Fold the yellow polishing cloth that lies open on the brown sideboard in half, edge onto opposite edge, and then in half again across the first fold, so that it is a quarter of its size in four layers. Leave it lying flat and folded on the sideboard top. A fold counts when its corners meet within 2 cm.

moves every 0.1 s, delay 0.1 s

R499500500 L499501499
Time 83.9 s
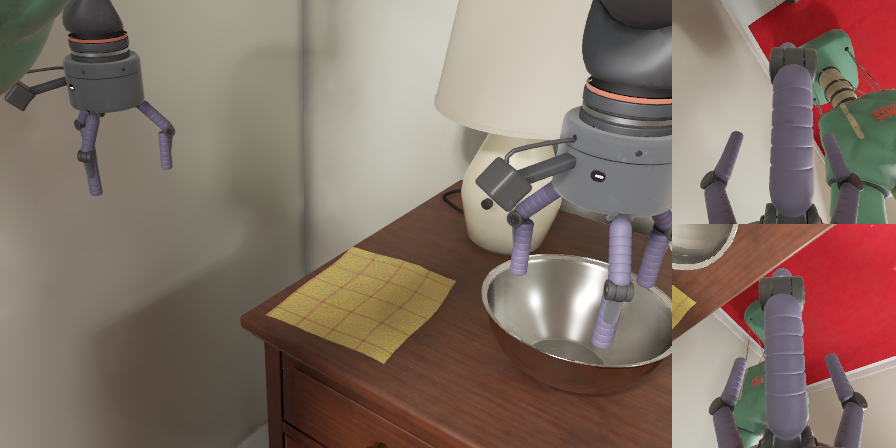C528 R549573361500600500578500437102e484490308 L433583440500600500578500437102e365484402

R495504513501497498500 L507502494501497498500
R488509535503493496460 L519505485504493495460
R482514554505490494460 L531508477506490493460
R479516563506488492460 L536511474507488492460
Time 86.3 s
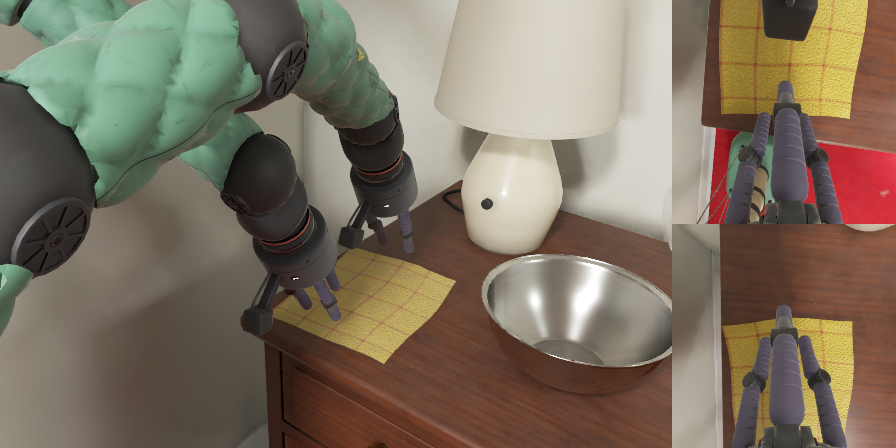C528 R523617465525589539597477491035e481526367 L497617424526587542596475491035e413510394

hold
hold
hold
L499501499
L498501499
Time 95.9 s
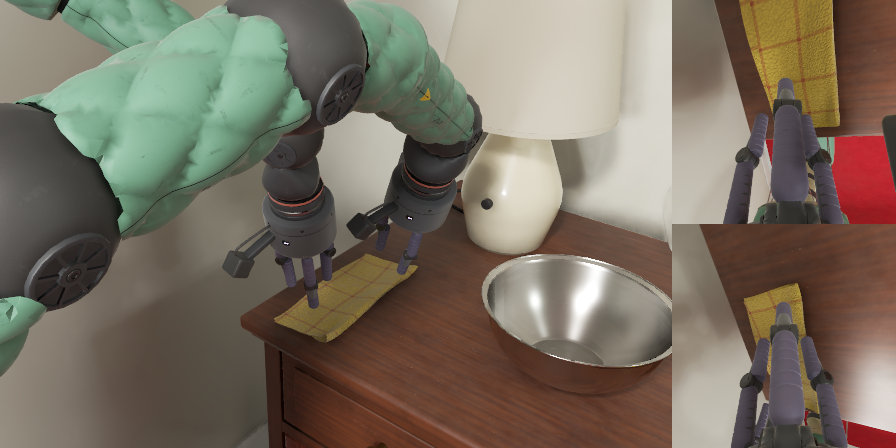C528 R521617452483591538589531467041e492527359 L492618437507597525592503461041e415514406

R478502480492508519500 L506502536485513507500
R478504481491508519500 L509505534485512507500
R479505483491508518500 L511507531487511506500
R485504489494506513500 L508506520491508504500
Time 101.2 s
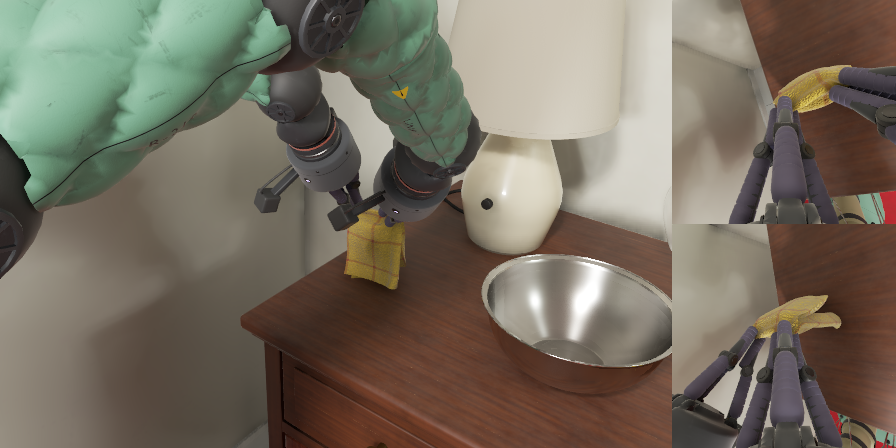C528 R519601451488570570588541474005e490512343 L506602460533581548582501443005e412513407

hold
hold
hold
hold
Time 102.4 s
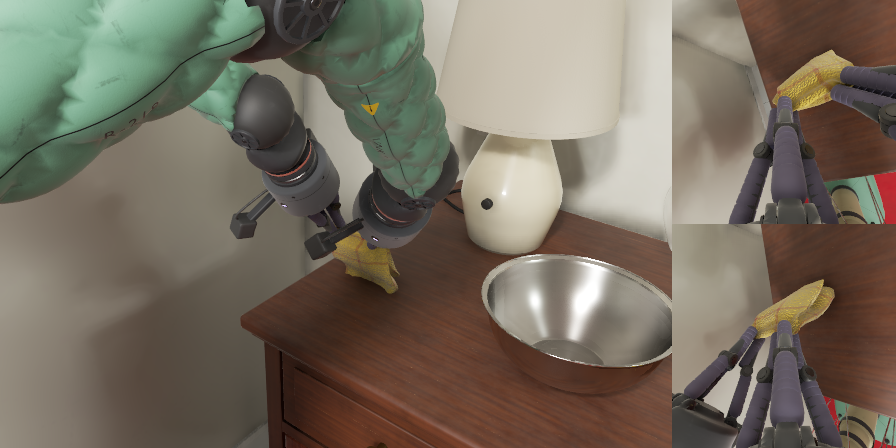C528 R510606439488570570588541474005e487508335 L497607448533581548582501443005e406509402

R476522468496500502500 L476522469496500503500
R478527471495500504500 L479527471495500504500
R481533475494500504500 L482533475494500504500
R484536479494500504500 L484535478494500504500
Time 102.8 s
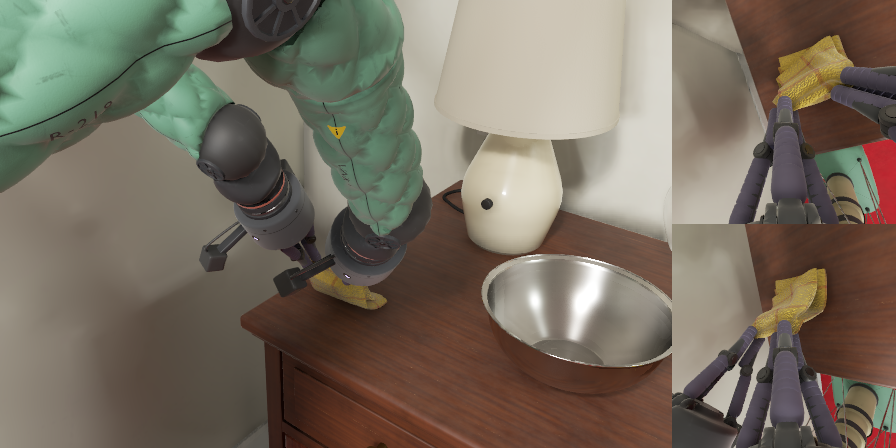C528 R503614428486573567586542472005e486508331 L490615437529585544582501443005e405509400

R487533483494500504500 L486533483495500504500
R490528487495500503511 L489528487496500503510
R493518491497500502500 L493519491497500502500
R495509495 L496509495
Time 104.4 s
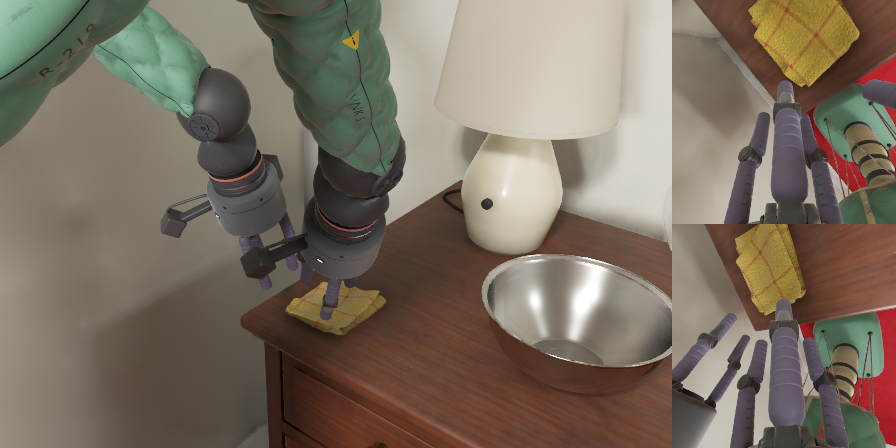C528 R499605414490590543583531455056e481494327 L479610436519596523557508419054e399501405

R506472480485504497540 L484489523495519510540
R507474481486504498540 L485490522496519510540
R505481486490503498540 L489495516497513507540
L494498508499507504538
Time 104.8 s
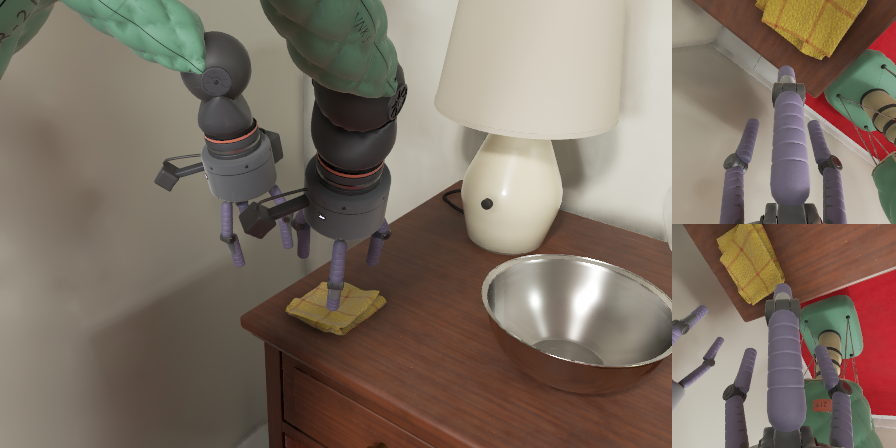C528 R501596408494596529582521447094e478490324 L474607443512598514538509408080e397500410

L497500502
hold
hold
hold
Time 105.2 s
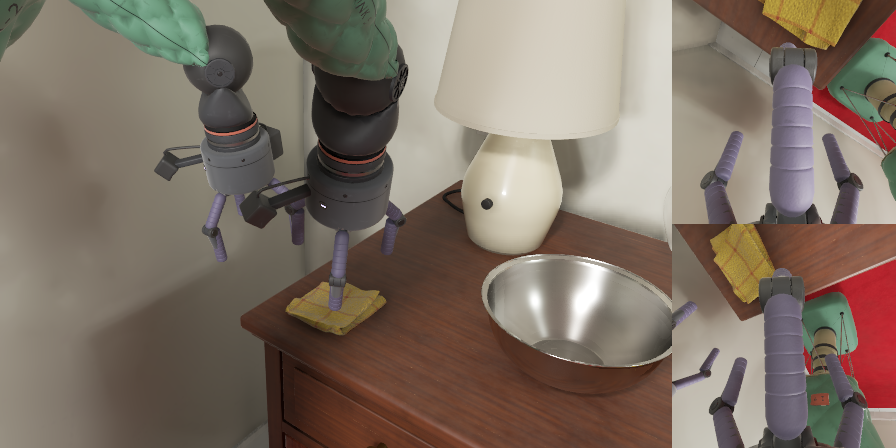C528 R501595408495596527582520446102e477489324 L473607444511598514536509407102e397501410

hold
R492508507498493498460 L493500505
R485516515495486496460 L486499511
R480522521493480494460 L480498516
R480524522493479493500 L478498517
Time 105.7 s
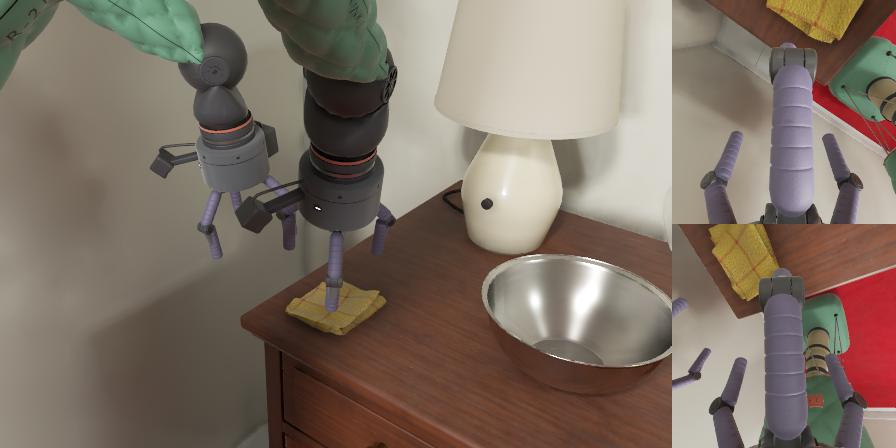C528 R498599412495597522589514457102e477492330 L470606447511598514536509407102e395500412

R481525521493478493500 L478498516
R483527521493478494460 L480498515
R486528522493479494460 L486499511
R488530521493479494464
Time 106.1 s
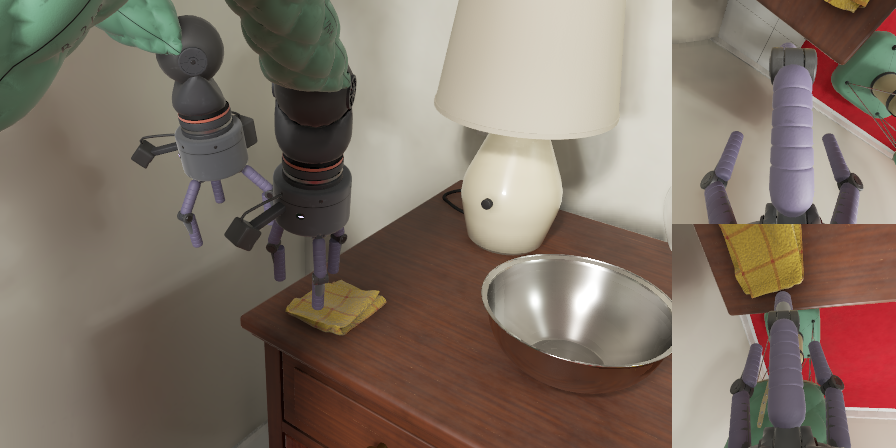C528 R492608420498599512598504481062e477498343 L463605452511598514536509407102e390499413

R492530520494481494500
R495530517496484495500
R499526514498490496500
R501522511
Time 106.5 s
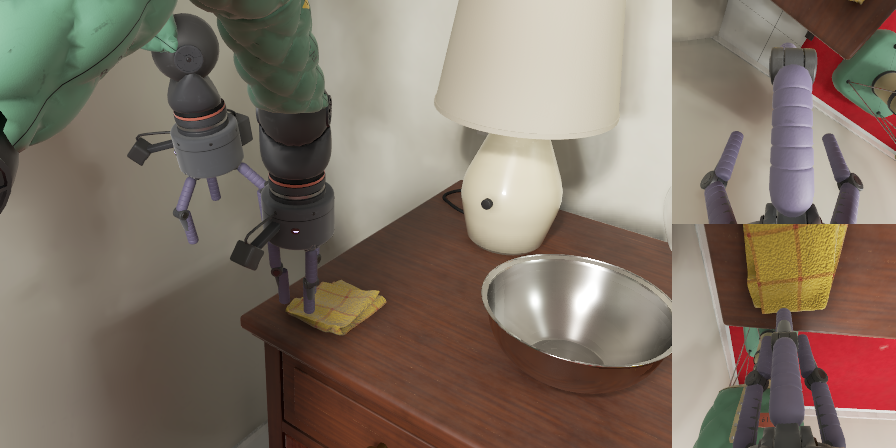C528 R490618426502600506600497500026e476505354 L463605453511598514536509407102e389499413

R503517508500500499500
R504513506500502500500
R506508507500504500500
R507506507500506500500
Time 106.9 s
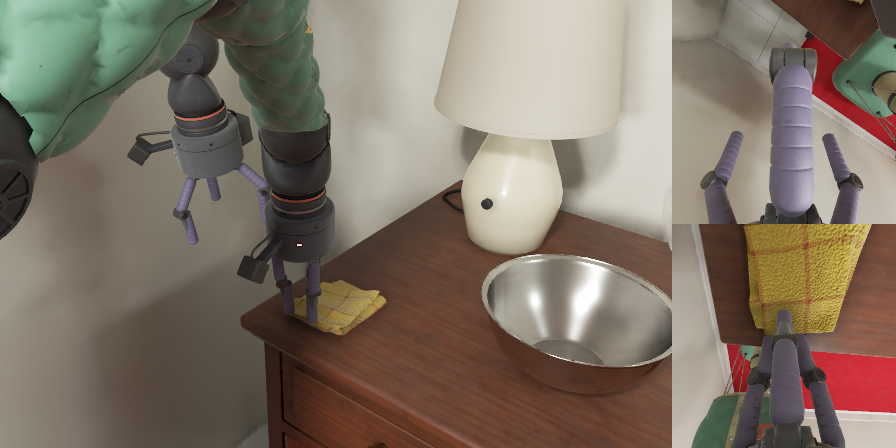C528 R491623429503600506600497499026e477510358 L463605453511598514536509407102e390499413

R507504508500507500500
R507503507501507500500
R506502507501507500500
R506501506500506500500
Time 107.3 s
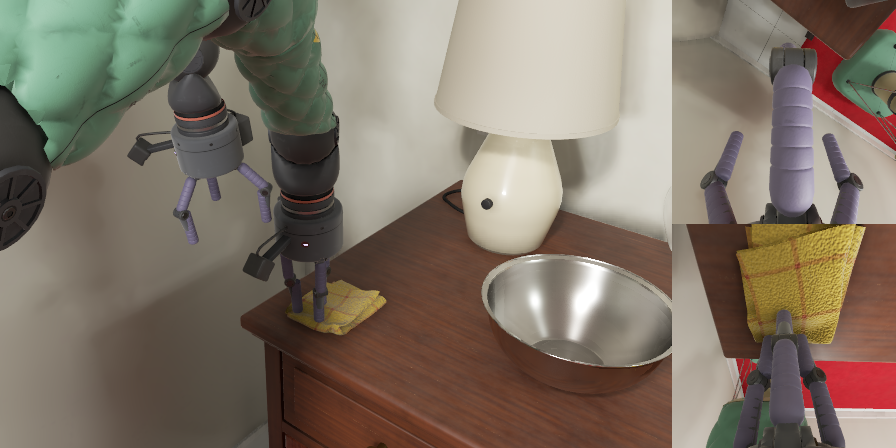C528 R494624432503600506600497491026e478512359 L463605453511598514536509407102e390499413

R503501503500504500500
R502501501
hold
hold
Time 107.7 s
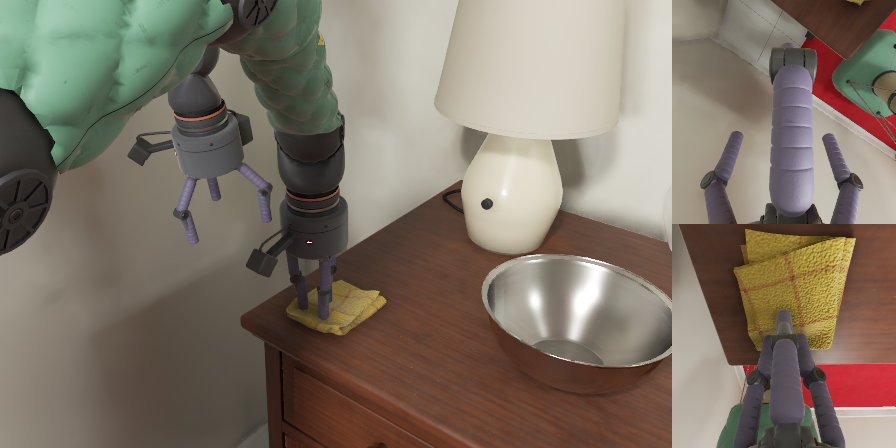C528 R495625433504600505599497488026e478513360 L463605453511598514536509407102e390499413

R500501500499500500500
R500502501497501501500
R501502502497502502500
R503501503497503502500
R505501503498505501500
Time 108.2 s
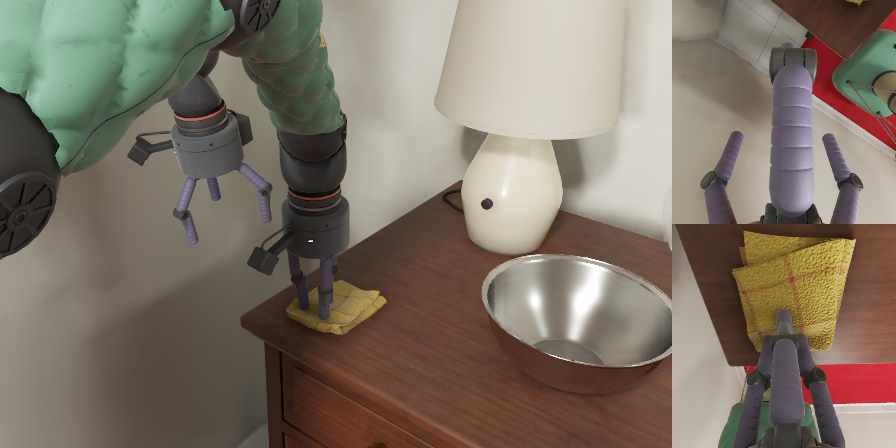C528 R495625434503600503599498487026e478514362 L463605453511598514536509407102e390499413

R505501504499506500500
R505501504500506500500
R504501504500505500500
R504500502
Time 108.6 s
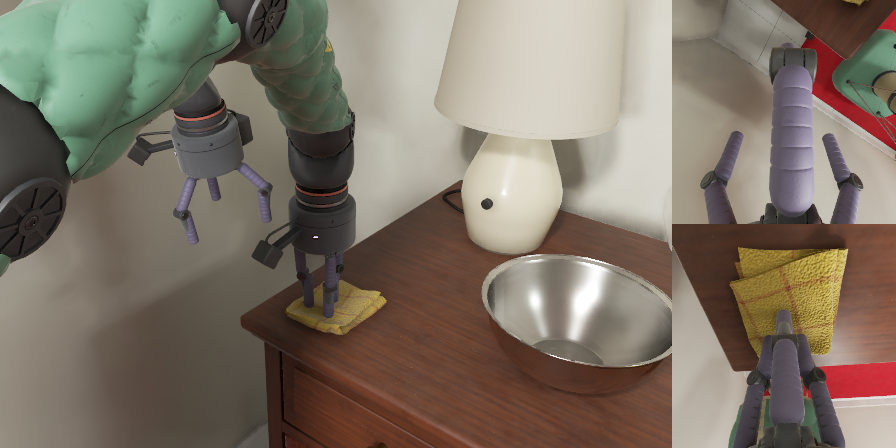C528 R497625435502600501598499480026e479517364 L463605453511598514536509407102e390499413

R501501501500502500500
hold
hold
R500500499
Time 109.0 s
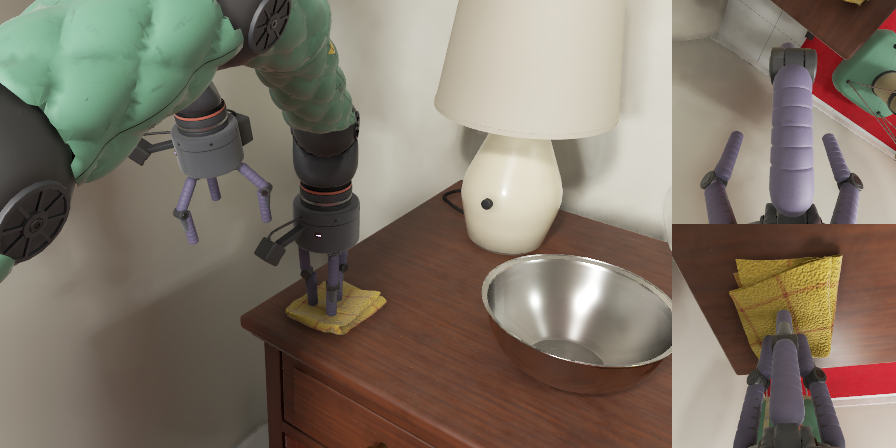C528 R498625436502600501597499477026e479518364 L463605453511598514536509407102e390499413

R500500499
hold
R501490494501502501500 L507501499501499501460
R503472486502507504500 L520502500503499503460
R507457475503512507540 L533504500504499505460
R511454463504514508540 L540506500505498506460
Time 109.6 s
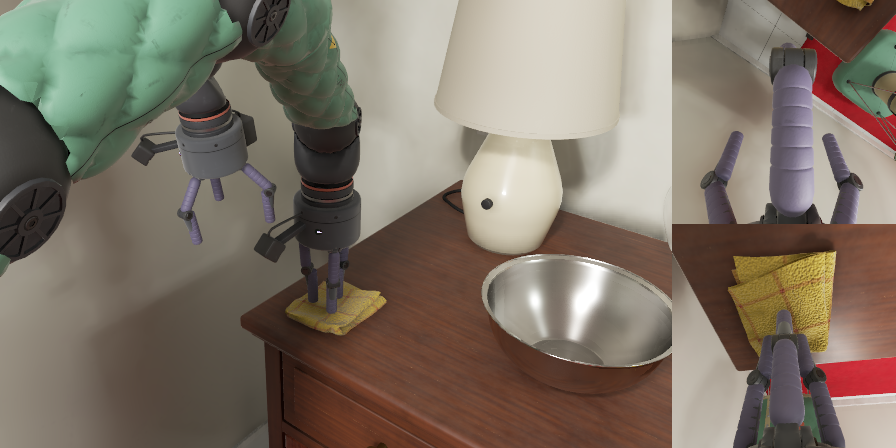C528 R498620433499600502596501473026e480512358 L467606453509598516537511408094e395501413

R513459454504515509540 L541508500506498507460
R515464449504515509540 L540510500506498507460
R515468446503515509540 L539513499506498506464
R516472444503515509540 L538516498506498506500
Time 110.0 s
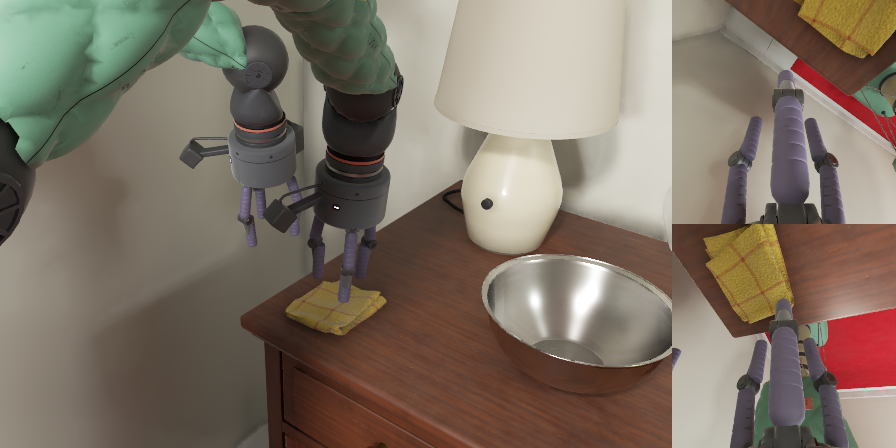C528 R503605418490599508589513457065e483500340 L481609454499598521537520409040e411511412

R516474443503515509533 L535520497506498506500
R517476442503514509500 L532523496506499506500
R514481453503512507500 L527525496506499505500
R507489471 L521525496505499505500
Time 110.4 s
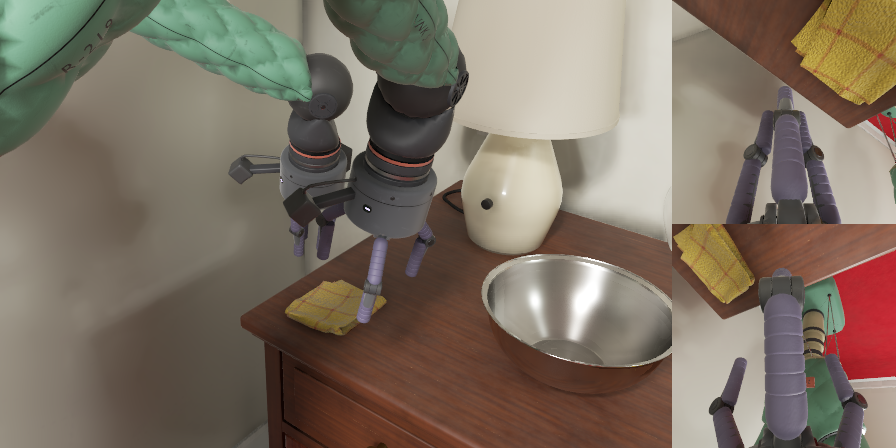C528 R510596399482597515578524443102e483493323 L493615453491596528537529412024e424524409

R502496488500503502500 L514520497504499504500
L507513498
hold
hold
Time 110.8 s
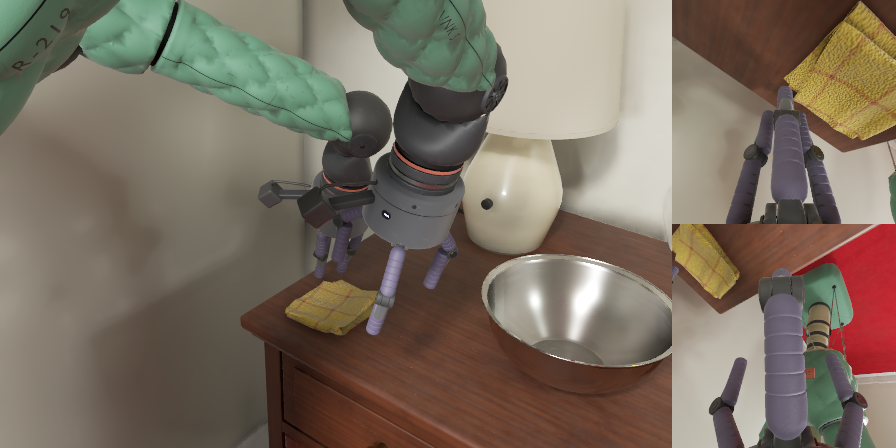C528 R511594394480596517575526439102e483492320 L499622452486594531537534414024e430531407

R498500500
hold
hold
hold
L499500501
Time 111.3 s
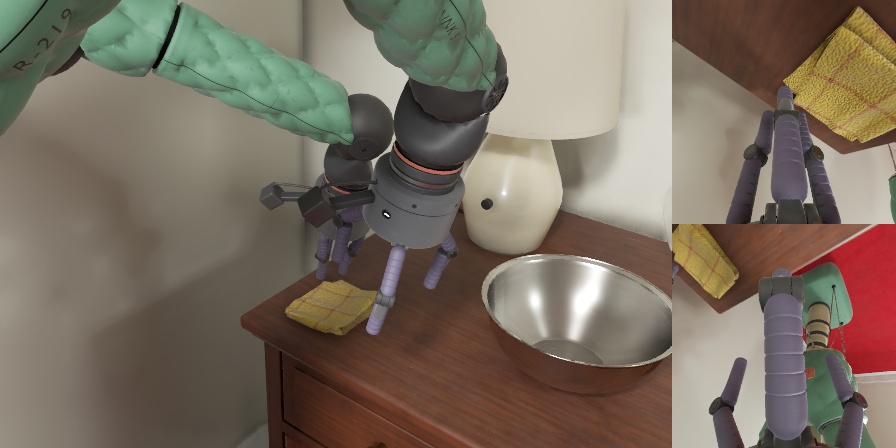C528 R511594394480597516575526439102e483492320 L499622452487594532537534414024e430531407

hold
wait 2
R498500500 L498501500500500500496
L499505500
L499509500500499499500
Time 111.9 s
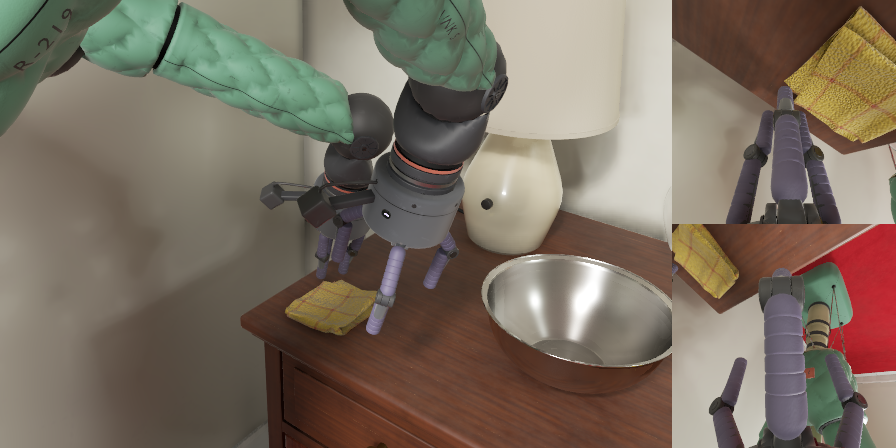C528 R511594394480597516575526439102e483492320 L499622452487594532537534414024e430532407

L500511499
R499501500 L499509500
L499507500500500500500
L499506500
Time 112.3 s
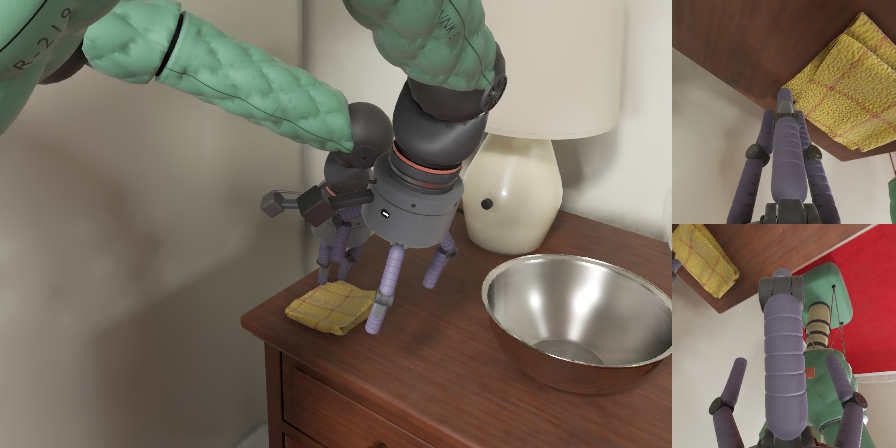C528 R511594394480597516575526439102e483492320 L499625452487594531538534414020e431534408

L499505499
L498506499500500500496
hold
hold
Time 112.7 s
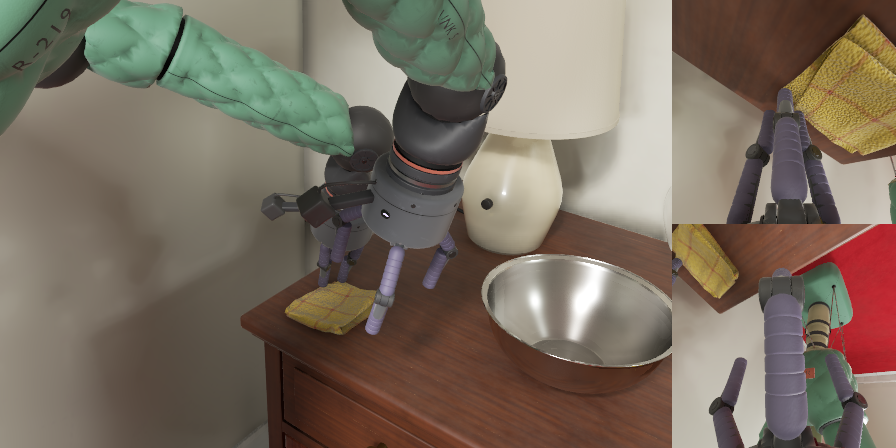C528 R511594394480597517575526439102e483492320 L499625452487594531538534414020e431534408

hold
L499505500500501500495
L500505500500506500500
L501505501500511500500
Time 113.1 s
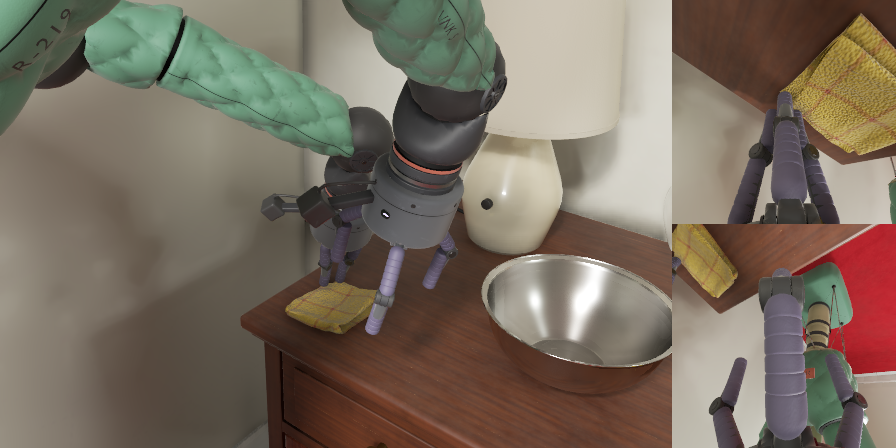C528 R511594394480597516575526439102e483492320 L499626452487594531537534414011e431534408

L501505501500516500500
L501505502500518500496
L501506502500520500500
L501505501500521500500
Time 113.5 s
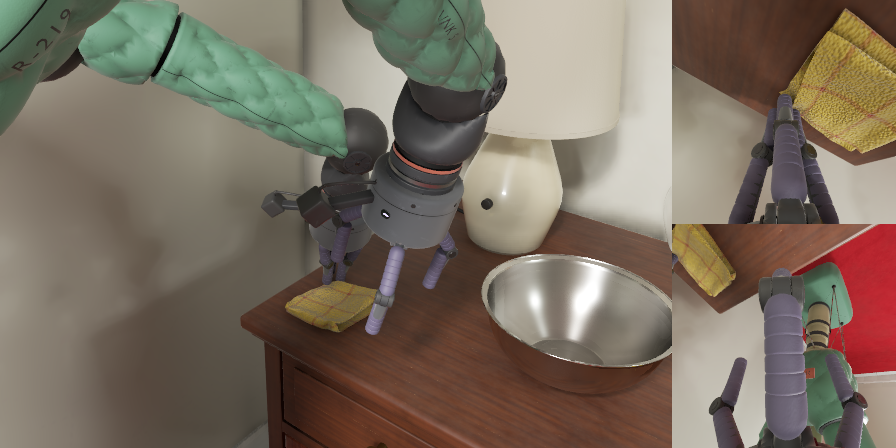C528 R511594394480597516575526439102e483492320 L500626453492594533521534408004e429532408

L501505501500522500500
L501505501500521500500
L500505500500515500500
hold
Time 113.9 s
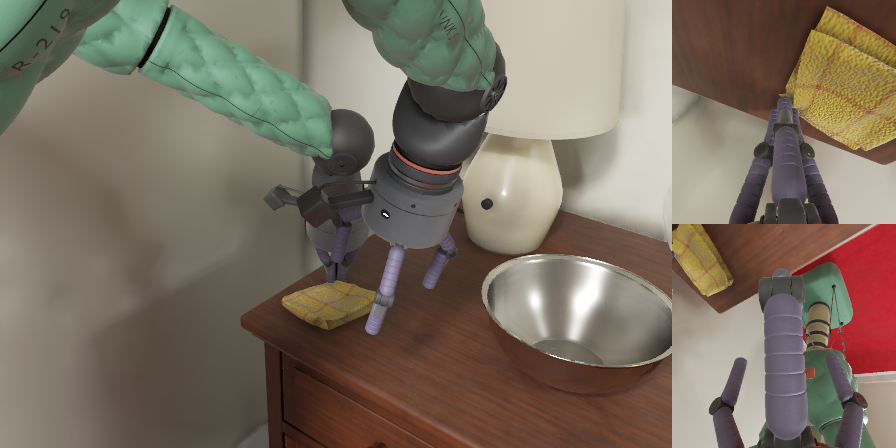C528 R511594394480597517575526439102e483492320 L501626453501594534498534406004e427529409

hold
hold
hold
L498505500
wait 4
L498498500
L497493499499500499500
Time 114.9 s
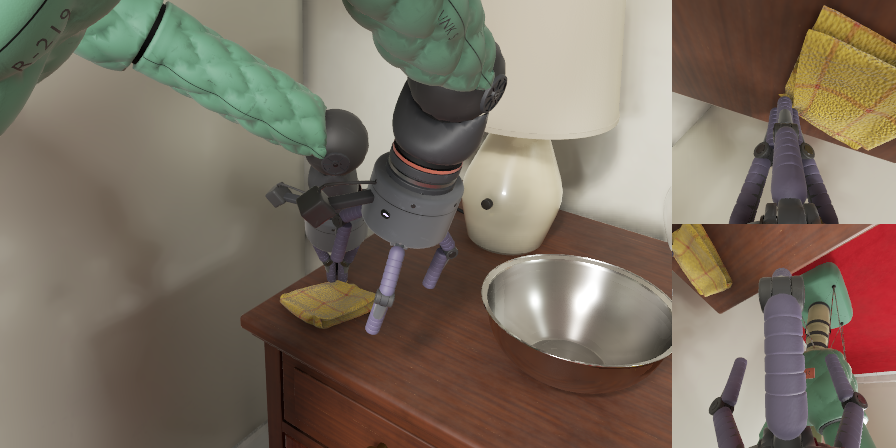C528 R511594394480597517575526439102e483492320 L501626453502594534494534406004e426528409

L492481499496497498500
L485469498493494497540
L474464497490491497540
L465468495488490496540
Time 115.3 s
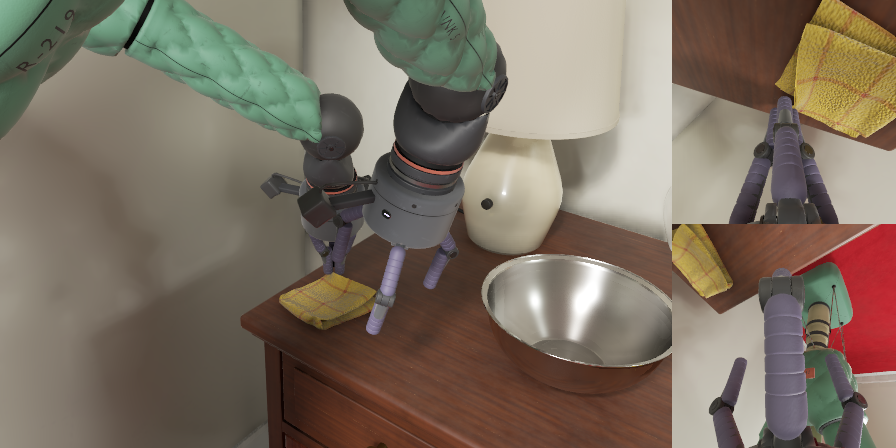C528 R511594394480597516575526439102e483492320 L498619453503596529499529404004e421521410

L457475494488490496540
L454480494488490496540
L451484495488490497540
L454488495488491497540
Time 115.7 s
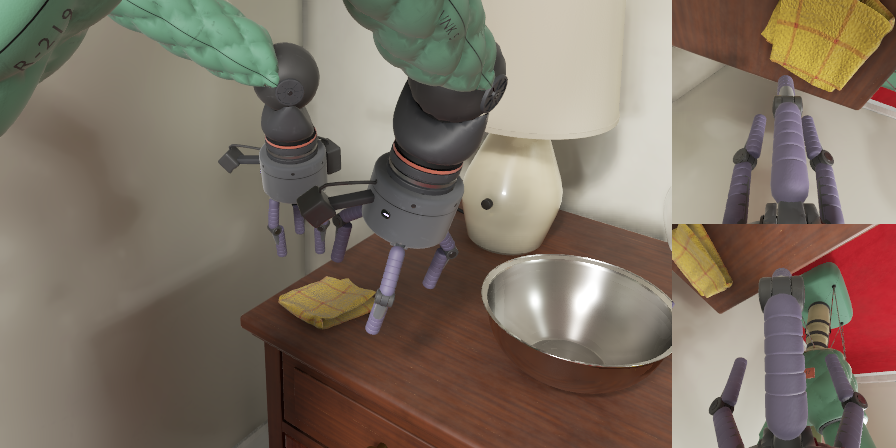C528 R511594394480597516575526439102e483492320 L484610451505598517511516402062e407509413

L466493496492493498531
hold
hold
hold
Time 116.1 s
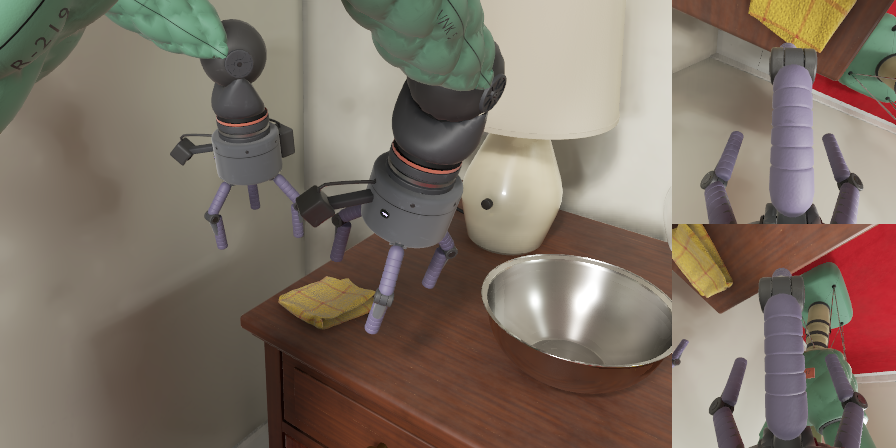C528 R511594394480597516575526439102e483492320 L474607450507599509519507402102e400504414

hold
R497503511502493497460 L501505498497497494460
R496505523504486494460 L504510496495494488460
R495508532505481493460 L506513495494491483460
